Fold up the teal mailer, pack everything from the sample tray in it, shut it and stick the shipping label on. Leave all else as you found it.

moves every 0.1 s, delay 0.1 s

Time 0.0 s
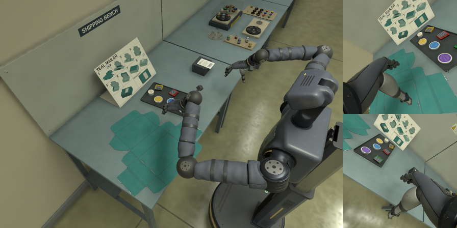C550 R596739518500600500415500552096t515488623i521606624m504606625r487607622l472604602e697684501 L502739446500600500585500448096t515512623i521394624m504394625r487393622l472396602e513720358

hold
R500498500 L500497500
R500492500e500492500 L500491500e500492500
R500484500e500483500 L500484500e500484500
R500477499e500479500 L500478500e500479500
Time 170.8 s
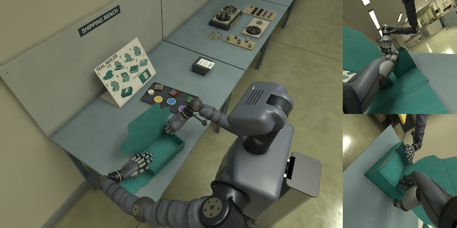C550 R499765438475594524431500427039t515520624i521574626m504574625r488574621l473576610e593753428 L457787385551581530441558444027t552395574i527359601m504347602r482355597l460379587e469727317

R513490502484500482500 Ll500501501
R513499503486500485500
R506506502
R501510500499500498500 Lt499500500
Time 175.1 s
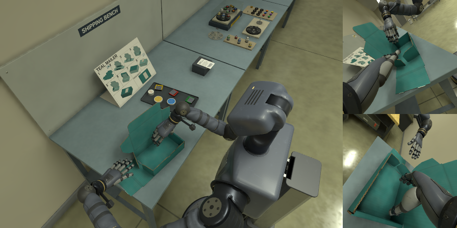C550 R486761421487598515425500434090t515495624i521599625m504599625r488600622l473598605e576753425 L433770364516596523447528420028t560398575i526360601m504349604r482355598l460377585e462718279

Lt515558536i491526519m500591508r504570520l506543519
Lt484581545i492529518m502594468r507595485l515575500
Lt440587531i495521511m502557450r506572451l517570468
Lt444558513m502517465r504530452l505538461
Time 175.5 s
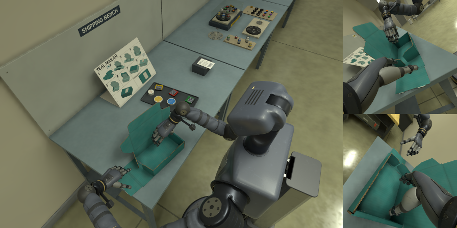C550 R486761421487598515425500434090t515495624i521599625m504599625r488600622l473598605e576753425 L433770364516596523447528420044t552482624i516391623m506454587r489456590l472454587e462718279

Lt466530499l506508475
Lt488510497m500500497l503499491
R500502499 Lt496496500i500504501r500500498l502499495
R498512498 L501501499t498486501i500512502m500500499
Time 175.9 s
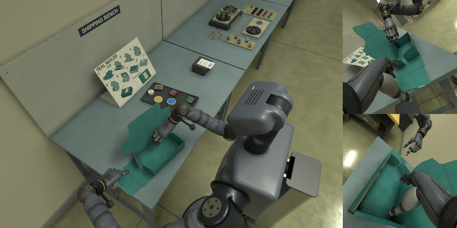C550 R486762421486598515425500434090t515495624i521599625m504599625r488600622l473598605e576754425 L433770364516596523447528420068t516509624i515397625m506456575r490460567l478461561e462718279

R496523496 L503504498t499485498i499512501
R495534494 L503506498t499488493i499507499
R495540494 L503507498t500489486
R496533496 L504507497t501490485i500506489
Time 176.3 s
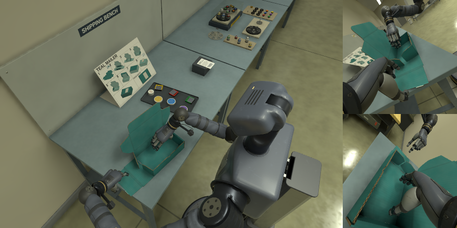C550 R484776418487598515425500434090t515495624i521599625m504599625r488600622l473598605e579755421 L434772363516596523447528420041t515490617i515411626m506457574r490460566l479461559e463719278

R499521498 L504507497t500496491i501510483
R500516499 L504507498t500496495i501510484
R501517500 L504508498t500496498i500500503
R500514500 L504508497t501487497i501507504m500500497r500500498l500500498
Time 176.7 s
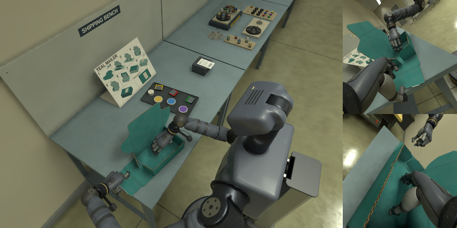C550 R484784418486598515425500434090t515495624i521600625m504599625r488600622l473598605e581756419 L436776362516596523447528420029t516483607i515421612m506457574r490460566l479461559e464720277

R500510500 L504507497t500497499i500501498m500500499r500500499l500500501
R500510501t501500500 L503508498t501493498i502511491m500500499r500500498l500500499
R500510501 L501509499t501488496i502515490m500500497r500500497l500500498
L501509499t500505501i500498498m500500502r500500501l500500501
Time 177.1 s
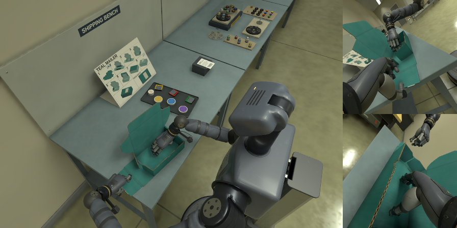C550 R484784417485598515425498434090t514494624i520599625m504599625r488600622l473598605e582756418 L438779360516596523447528420012t517472604i517433607m506456572r490460564l479461558e466722276

Ri502501500 L502508499t500511502i499491501
Rt502501500 L503508498m500500503
Rt503501500 L502508498r500500501
L501507499
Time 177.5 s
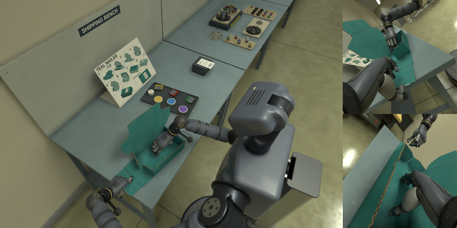C550 R484784418485598515425498434090t514494624i520599625m504599625r488600622l473598605e582756418 L440782359516596523447528420027t517483606i516424608m506457574r490460566l478461560e467723275

Rt503501501i502501500 L500505500t499500500i500499500
L500503500
Rt503502501
Ri502502500
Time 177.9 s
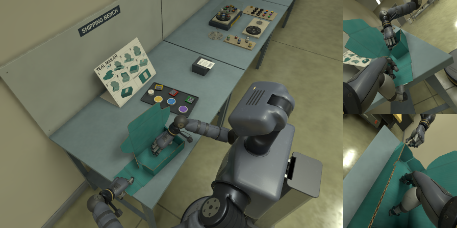C550 R483784418485598515425498434090t514494624i521599626m504599625r488600622l473598605e582756418 L440784359516596523447528420027t516483606i516423608m506457574r490460566l478461560e467723275

Rt503502501
hold
Rt504501500
Rt502503501i501500500m500499500 L497501501
Rt501509502i500496501m500497500
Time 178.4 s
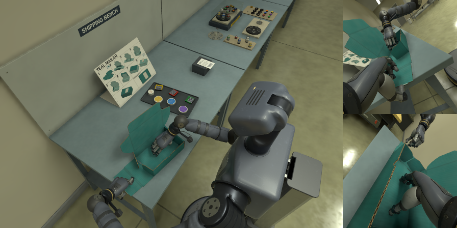C550 R483784418485598515425498434090t515494625i521599626m504599625r488600622l473598605e582756418 L440783359516596523447528420027t516483606i516423608m506457574r490460566l478461560e467723275

Rt501516502i500492501m500495500
Rt501516502
L498501501
Rt502512501i501493501m500501500
